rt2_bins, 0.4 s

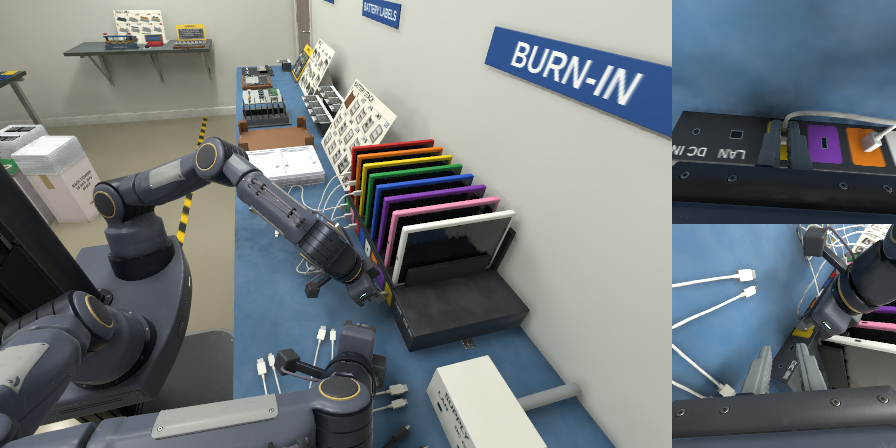R 547 -323 112, 36 70 -61, 28 55 79, 27. L 639 -185 34, 57 0 -82, 1 100 0, 7. Base. Camera 432 -585 607, 20 74 -64, 97 -24 1

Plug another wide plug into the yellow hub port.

0 128 128 128 128 128 128 193 132 128 128 128 128 128 245 128 128 128
